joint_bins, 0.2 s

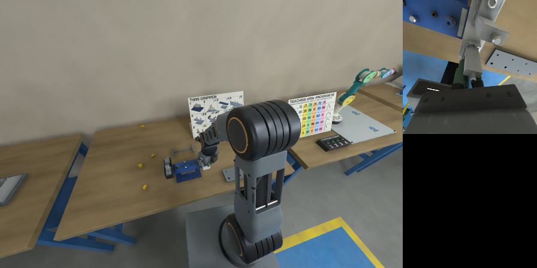R joints -9 15 130 0 34 -26, 394 51 146, 0 0 -100, 56 -83 0, 8. Torso joints 585. Base. Head -10 46. Camera 19 152 763, 68 -12 -72, -17 -98 0

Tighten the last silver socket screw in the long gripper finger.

128 128 128 128 128 131 0 128 128 128 128 128 128
